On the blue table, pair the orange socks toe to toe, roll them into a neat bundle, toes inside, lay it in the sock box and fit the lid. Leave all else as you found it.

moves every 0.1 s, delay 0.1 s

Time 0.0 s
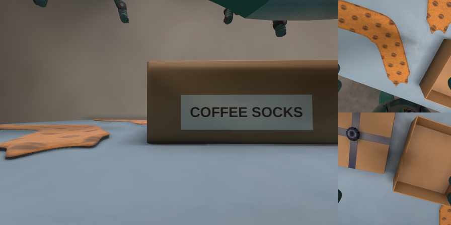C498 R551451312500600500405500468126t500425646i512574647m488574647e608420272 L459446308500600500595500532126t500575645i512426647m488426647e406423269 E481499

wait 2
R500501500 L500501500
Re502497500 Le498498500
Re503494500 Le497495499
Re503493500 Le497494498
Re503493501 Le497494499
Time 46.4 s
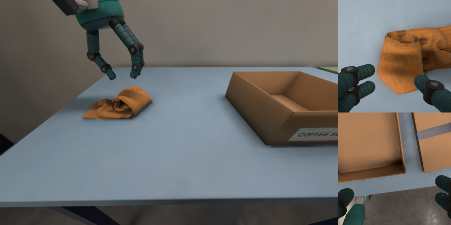C537 R594502289500600499600500491100t500441646i512557647m488558647e637451229 L476524320513599498403513519048t500533645i512468646m488468646e400442294 E509537

L522501499502504510500
L511500500501502505500
L503500500
hold
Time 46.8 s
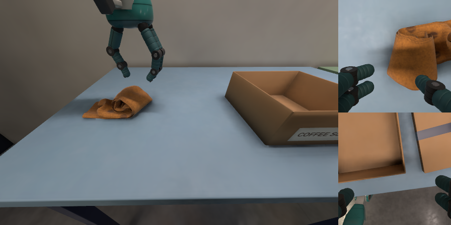C537 R594502289500600499600500491100t500441646i512557647m488558647e637451228 L484524320500600500403500524050t500534645i512467646m488467646e416441302 E509537

hold
L498507498501501504500
L495516496503502509500t500501500i500499500m500499500e516499505
L494523494504502513500
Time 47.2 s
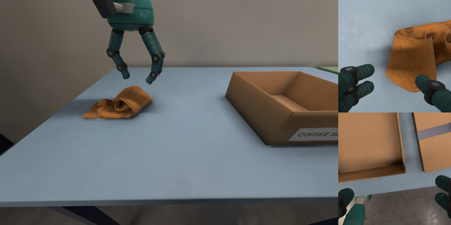C537 R594502289500600499600500491100t500441646i512557647m488558647e637451228 L483527319496600501403495525050t500534645i512467646m488467646e417441302 E509537

L494526494504502514500
L495529496503501511500
L497528498502501506500
L498523498
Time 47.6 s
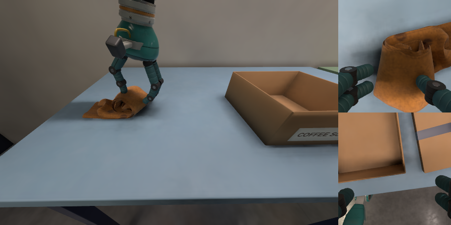C537 R594502289500600499600500491100t500441646i512557647m488558647e637451228 L480538317478597506406478526051t500535645i512467646m488466646e428444305 E509537

L499516499500500501500t500496500i500504500m500504500
L497508501t500495500i500505500m500505500
L495502501
L494499501t500495500i500505500m500505500
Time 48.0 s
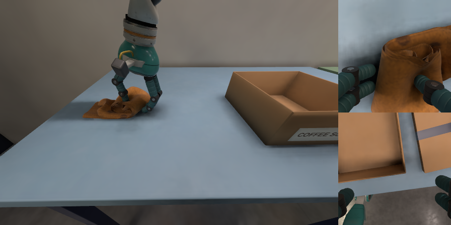C537 R594502289500600499600500491100t500441646i512557647m488558647e637451228 L479544317477597506407476527045t500532645i512470646m488469646e430448307 E509537

L493499502t500496500i500505500m500505500
L493499503t500496500i500505500m500505500
L494499502t500496500i500505500m500505500
L494499502t500496500i500505500m500505500
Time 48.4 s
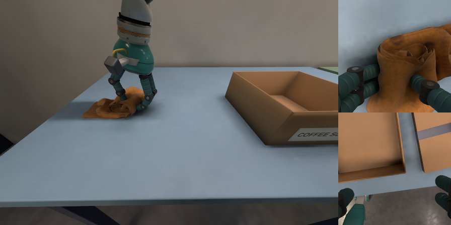C537 R594502289500600499600500491100t500441646i512557647m488558647e637451228 L477543318477597506407476527035t500527645i512475646m488475646e427447306 E509537

L494499502t500496500i500505500m500505500
Lt500496500i500505500m500505500
L498499500499500498500t500496500i500505500m500505500
L495491500497498489500t500496500i500505500m500505500
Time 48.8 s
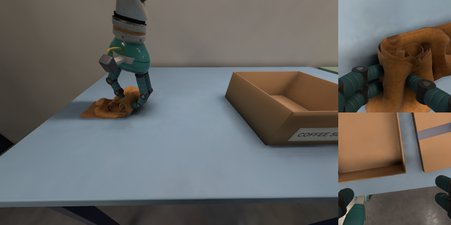C537 R594502289500600499600500491100t500441646i512557647m488558647e637451228 L475543319477597506407476527025t500522645i512480647m488480647e425447306 E509537

L491482500495496479500t500496500i500505500m500505500
L486480499494495475500t500496500i500505500m500505500e439493473
L483482499494494475500t500496500i500505500m500505500
L482485499496492475500t500496500i500505500m500505500
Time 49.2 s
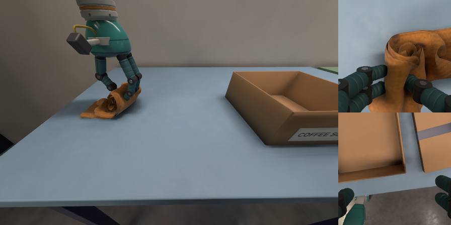C537 R594502289500600499600500491100t500441646i512557647m488558647e637451228 L471536318507600499403507522017t500518645i512485647m488485647e407445299 E509537

L479489499496490476500t500495500i500506500m500506500
L478495499497490477500t500495500i500506500m500506500
L479501498498490478500t500494499i500507499m500507499
L481507498499491480500t500498499i500508499m500508499
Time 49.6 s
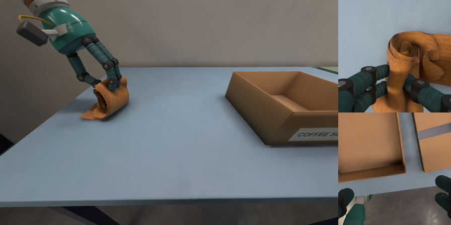C537 R594502289499600500600500491100t500441646i512557647m488558647e637451228 L463532318541591497409541507011t500516646i512488648m488488648e385447283 E509537

L483512498500492482500i500509499m500508499
L483516498500492483500m500508498
L484516499500493485500i500495498m500495498
L489508499500495491500t500505499i500484497m500484498
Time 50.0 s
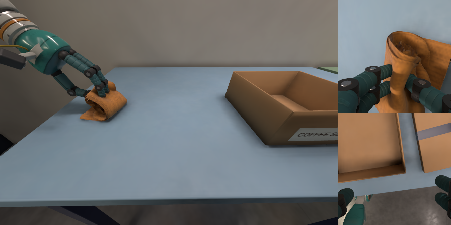C537 R594502289499600500600500491100t500441646i512557647m488558647e637451228 L456537317564577503423564496010t500519647i512492649m488492648e374452271 E509537

L496498500t500512499i500475496m500476497
L500493500t500514498i500476496m500477497
L500494499t500508499i500489499m500490499
L495496499t500502500i500499501m500499501
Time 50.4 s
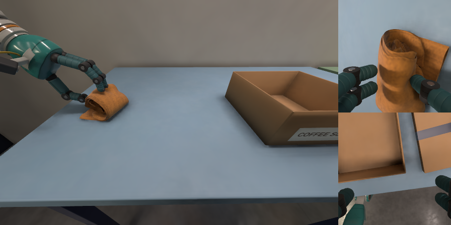C537 R594502289500600499600500491100t500441646i512557647m488558647e637451228 L454536317568573506427568494044t500529645i512469645m488469645e372453267 E509537

L489498499t500499501i500505502m500504502
L485498499
L485498499t500498500i500500501m500501500
L482497499500502505500t500501500i500500501m500501500
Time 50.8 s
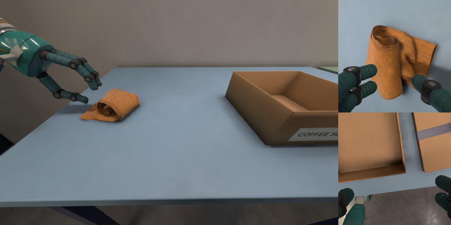C537 R594502289500600499600500491100t500441646i512557647m488558647e637451228 L449535317568573505427568494042t500530646i512471646m488471647e371452265 E509537

L481494499499504510500i500499500m500499500
L486483499499506515500
L494473499499506518500t500502500i500499500m500498500
L513475498500506520500t500502500
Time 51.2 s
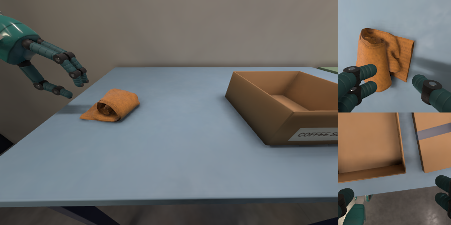C537 R594502289500600499600500491100t500441646i512557647m488558647e637451228 L442530316555584501416555499043t500530646i512470646m488471647e370448262 E509537

L530484498500507520500t500503500i500497500m500497500
L540492499501507520500i500498500m500498500e528498546
L542498499501507520500t500503500i500497500m500497500e536497550
L541500498502506520500t500502500m500498500e543497550
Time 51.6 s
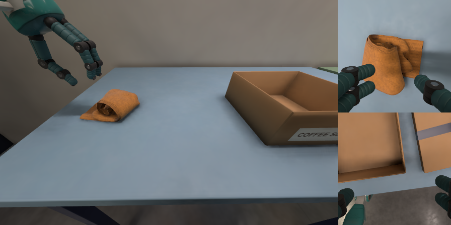C537 R594502289500600499600500491100t500441646i512557647m488558647e637452228 L454524315527596498404527508048t500533645i512468647m488468647e377446273 E509537

L538500497502506519500i500498500m500498500e548496546
L531499497502505514500t500501500
L522501498502503510500
L511501498
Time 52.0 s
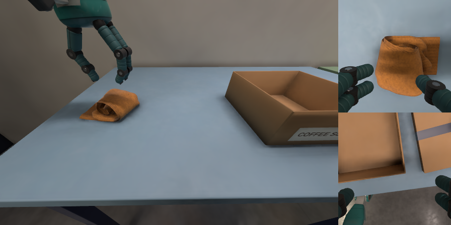C537 R594502289500600499600500491100t500441646i512557647m488558647e637451228 L468524314503600499401503516051t500535645i512466647m488466647e396444292 E509537

hold
L500500500
hold
hold
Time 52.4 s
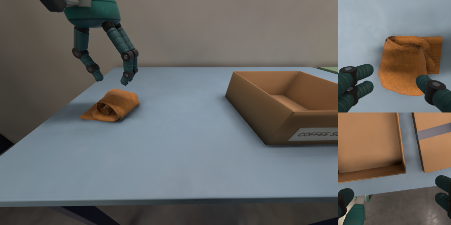C537 R594502289500600499600500491100t500441646i512557647m488558647e637451228 L470524314500600500401500517052t500535645i512466647m488466647e401444295 E509537

hold
L502508500501501505500
L504516501501501510500
L506523501502501513500
L506527501503501514500
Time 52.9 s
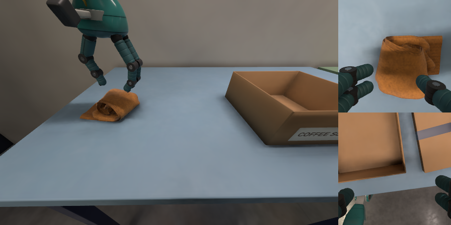C537 R594502289500600499600500491100t500441646i512557647m488558647e637451228 L471529314491600501402491518052t500535645i512466647m488466647e406446298 E509537

L505529501502501511500
L503528501501500506500
L501522500501500502500
L499516500t500496500i500504500m500504500
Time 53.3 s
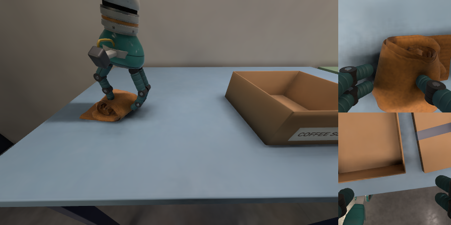C537 R594502289500600499600500491100t500441646i512557647m488558647e637451228 L473541315477597504404477518052t500535645i512466647m488466647e418452305 E509537

L497508500t500495500i500505500m500505500
L496502501500500500500t500495500i500505500
L494499501t500495500i500505500m500505500e497495498
L493499501t500495500i500505500m500505500
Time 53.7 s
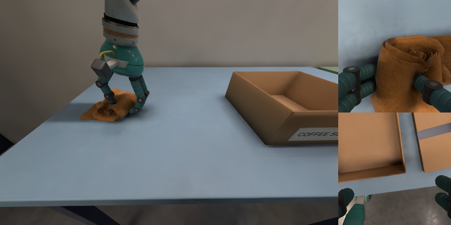C537 R594502289500600499600500491100t500441646i512557647m488558647e637451228 L471544315477597504405476518043t500531645i512471647m488470647e418454305 E509537

L493499501t500495500i500505500m500505500
L493500501t500496500i500505500m500505500
L493499502t500496500i500505500m500505500
L494499501t500496500i500505500m500505500
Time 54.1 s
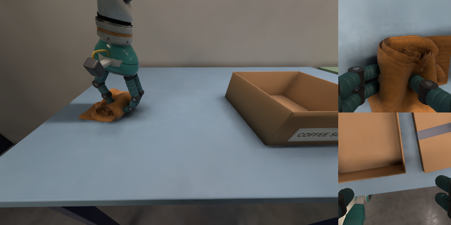C537 R594502289500600499600500491100t500441646i512557647m488558647e637452228 L469543315477597504405476518032t500525645i512476647m488476647e416453304 E509537

L496499501t500496500i500505500m500505500
L497498501500500498500t500496500i500505500m500505500
L494491500498499489500t500496501i500505500m500505500
L490483499496497479500t500496501i500505500m500505500
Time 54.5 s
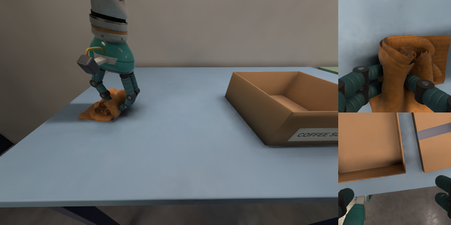C537 R594502289500600499600500491100t500441646i512557647m488558647e637451228 L467542316480598504404480518023t500521645i512481647m488480647e414452303 E509537

L485480499496496475500t500495500i500506500m500505500
L483482500496496474500t500494500i500506500m500506500
L481485500497494474500t500494500i500506500m500506500
L478489499498492475500t500494499i500507499m500506499
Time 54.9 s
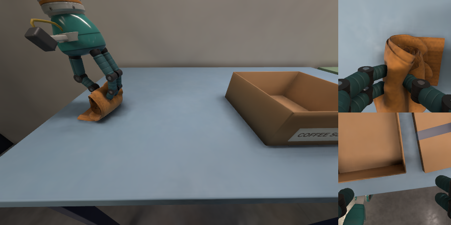C537 R594502289499600500600500491100t500441646i512557647m488558647e637451228 L461534315517599498402517512014t500517646i512486647m488485647e391450289 E509537

L477495499498492477500t500493499i500507499m500507499
L478501499499493478500t500497499i500508499m500507499
L480508499500493481500i500508499m500507499
L481513499500494483500i500509498m500508498
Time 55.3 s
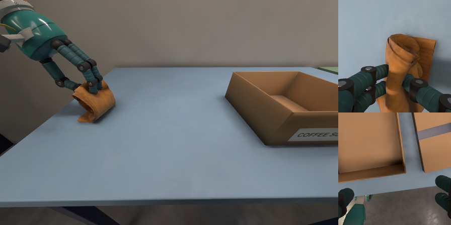C537 R594502289499600500600500491100t500441646i512557647m488558647e637451228 L453533315549587500413549501011t500516647i512488649m488488648e375450271 E509537

L482516499500495483500i500510498m500509498
L484516500501495485500t500497498i500497498m500498498
L490507500501496491500t500505498i500486497m500487498
L497497500t500512497i500477496m500478497
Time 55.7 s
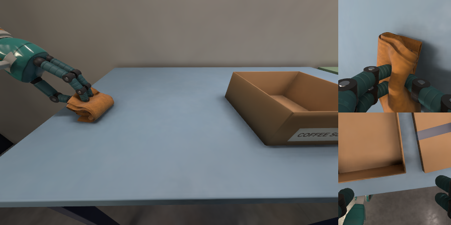C537 R594502289500600499600500491100t500441646i512557647m488558647e637451228 L446539315567574505426567494013t500518647i512489648m488488648e370453263 E509537

L500494500t500514497i500478496m500478497
L500495500t500509499i500488499m500489499
L500497500t500502501i500499501m500499501
hold
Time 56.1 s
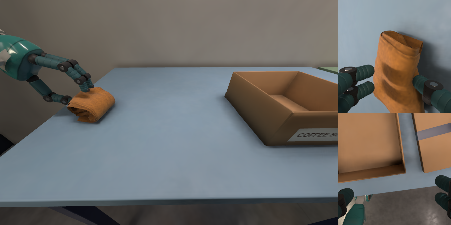C537 R594502289500600499600500491100t500441646i512557647m488558647e637451228 L445536315568573506427568494046t500531644i512468645m488468645e369452261 E509537

hold
Li500502501
hold
R491501502 L496499499m500501500
R477502505500501500500 L490498499
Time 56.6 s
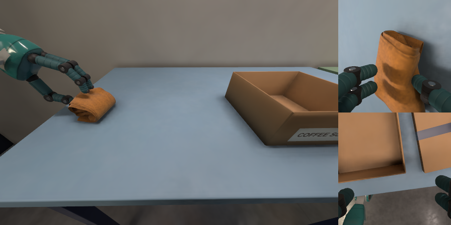C537 R594502289500600499600500491100t500441646i512557647m488558647e637451228 L445536315568573506427568494041t500529646i512471647m488471646e369452261 E509537

R462502508t500499500i500502500m500501500 L486498500
R451502510500501500500t500499500i500501500m500500501 L486499500
R446502511500502500500i500502500m500501500e479513549 L482497499500500502500
R445503512e474510550 L475492498499500506500
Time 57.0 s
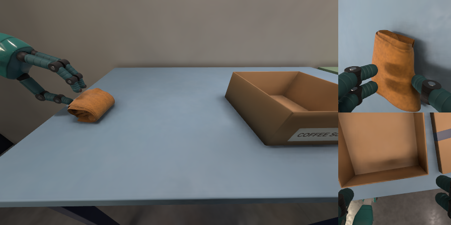C537 R579503292500600499599500490101t500440646i512558647m488559647e633457242 L440536315568573506427568494041t500529646i512472647m488472646e368450259 E509537

R444503512501502500500t500499500m500501500 L472479497499500510500
R444503511m500501500 L473464497499500514500
R444502511500501500500t500499500i500501500m500501500e462498542 L473456496499500516500
R445504511500502500500t500499500m500501500e459493538 L472457493498500516500
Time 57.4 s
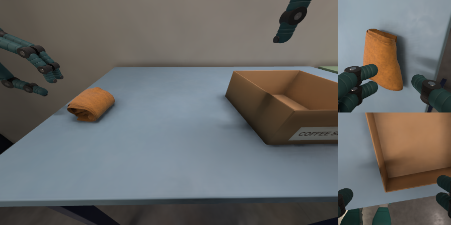C537 R555504298500600500599500487103t500439646i512559647m488560647e620461264 L429526314557582505418557493041t500529646i512472647m488472646e367443251 E509537

R445503511t500499500i500501500e456496535 L467463489498500516500
R446503511500501501500e455501531 L460475484498500515500
R445502512500501501500t500499500i500501500m500501500e453501528 L456482480498501515500e499492472
R444501512501502501500 L455485478498501516500
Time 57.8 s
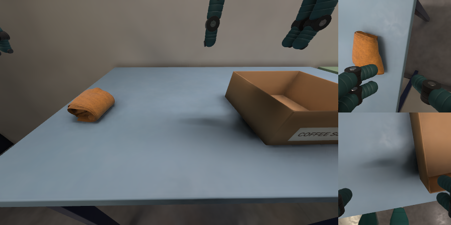C537 R531505303501600499599499485105t500438646i512560647m488560647e600459279 L413511309536593504407536492041t500529646i512472647m488472646e367437239 E509537

R444502511t500499500i500502500m500501500 L454486478498500516500
R445504512500501500500m500501500 L454486478498500516500
R446507512500502500500t500499500m500501500 L455486478498500514500
R445508512m500501500 L455486479499500512500e504494474
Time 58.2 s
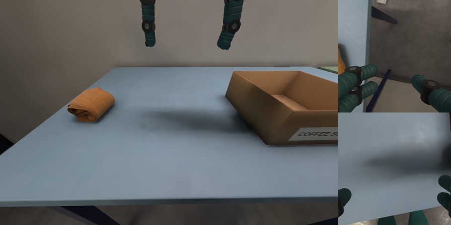C537 R506506308500600499599499483107t500437646i512561647m488561647e577459289 L393504299513599501401513492041t500529646i512472647m488472646e367433227 E509537

R446510512501501501500t500499500m500501500 L462489482499500509500
R447512512501502501500m500501500 L471492486
R448514512 L483495492
R448515512 L493498497
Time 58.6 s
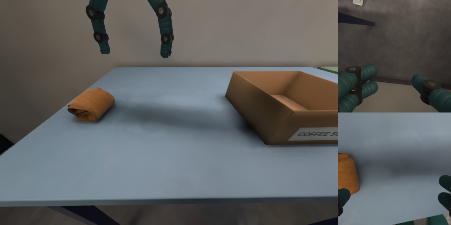C537 R483511313500600499598499480109t500436646i512562647m488562647e554460291 L376500291500600500400500492041t500529646i512472647m488472646e369431218 E509537

R455513510
R468510507
R482506504
R493502502
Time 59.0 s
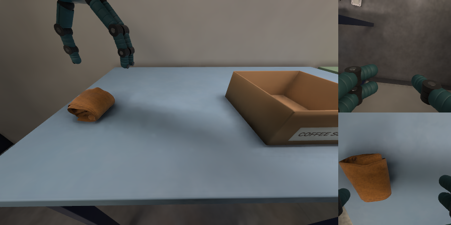C537 R464516317500600499598499480109t500436646i512562647m488562647e532461287 L374499290500600500400500492041t500529646i512472647m488472646e370430217 E509537

R499500501
hold
hold
hold
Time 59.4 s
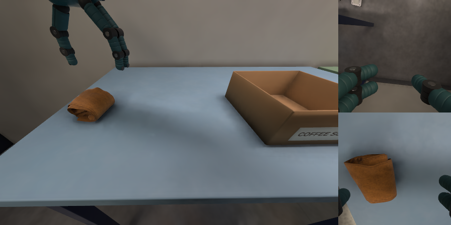C537 R462517318500600500598500480109t500436646i512562647m488562647e530462286 L374499290500600500400500492041t500529646i512472647m488472646e369430217 E509537

R494507498502499500500
R487514495504497499500
R480521493506495499500
R477525492507495499500
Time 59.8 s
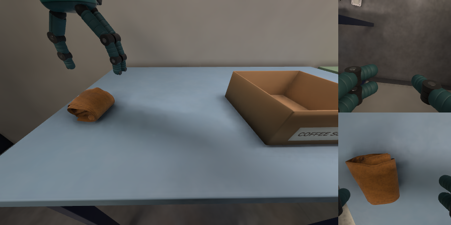C537 R459520317500600503598500482109t500436646i512562647m488562647e528463285 L374499290500600500400500492041t500529646i512472647m488472646e369430217 E509537

R479530492506496499500
R484533494504497499500
R491535497502498500500
R496534499
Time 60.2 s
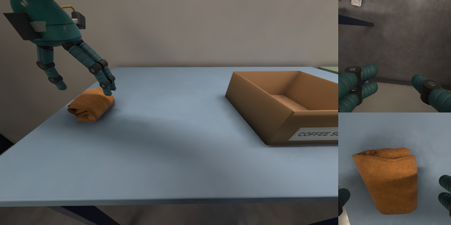C537 R451533314502599511599500488109t500436646i512562647m488562647e519468281 L374499290500600500400500492041t500529646i512472647m488472646e369430217 E509537

R499528500
R499519500
R500509500
R500503499
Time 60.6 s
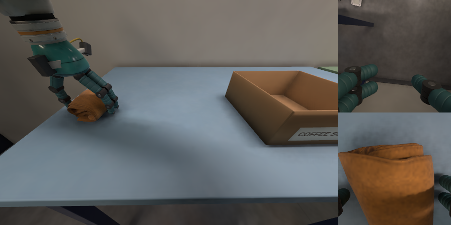C537 R450545314501599511599500489109t500436646i512562647m488562647e517475279 L374499290500600500400500492041t500529646i512472647m488472646e369430217 E509537

hold
R500500500t500505500i500498500m500497500
Rt500513500i500490500m500489500
Rm500489500
Rt500509500i500490500m500489500
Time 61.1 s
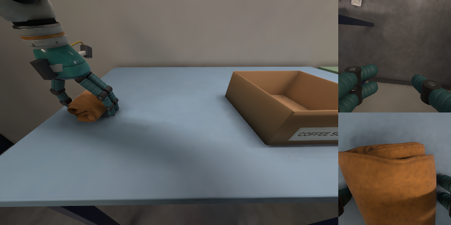C537 R450545314501599512599500489102t500441646i512559647m488560647e517475279 L374499290500600500400500492041t500529646i512472647m488472646e369430217 E509537

Rt500505500i500490499m500488500
Ri500490499m500488500
Rt500504500i500489500m500488500
Rt500506500i500488500m500488500
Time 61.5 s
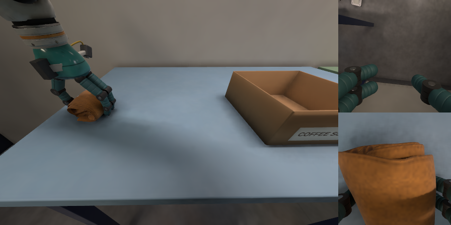C537 R450545314501599511599500489080t500450646i512546646m488547647e517475279 L374499290500600500400500492041t500529646i512472647m488472646e369430217 E509537

Rt500508500i500488500m500488500
Rt500508500i500488500m500488500
Rt500508500i500488500m500488500
Rt500511500i500488500m500488500
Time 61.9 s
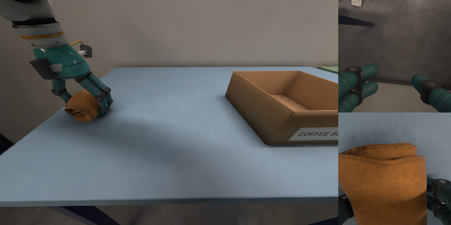C537 R450545314501599511599500489060t500457646i512534647m488535646e517475279 L374499290500600500400500492041t500529646i512472647m488472646e369430217 E509537

Rt500512500i500489500m500488500
Rt500512500i500495500m500490500
Rt500512500i500495500m500495500
Rt500503500i500498500m500499500
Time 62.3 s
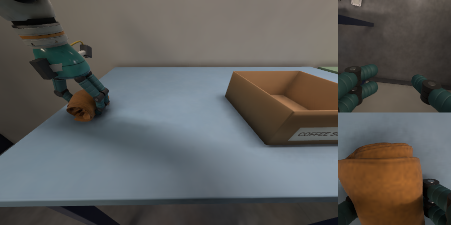C537 R450545314501599511599500489036t500469646i512522647m488523647e517475279 L374499290500600500400500492041t500529646i512472647m488472646e369430217 E509537

Rt500512496i500488497m500490497
Rt500523490i500478492m500480493
Rt500531485i500473489m500474490
Rt500523489m500480492
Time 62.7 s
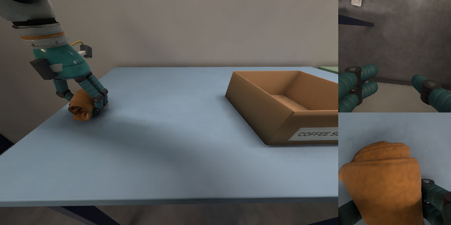C537 R450545314501599511599500489016t500482643i512514645m488515645e517475279 L374499290500600500400500492041t500529646i512472647m488472646e369430217 E509537

R501493500t500515494i500485495m500487496
R502481500t500510497i500490497m500492498
R505468500t500504500i500495499m500497500
R508457500t500499501i500499500m500500501
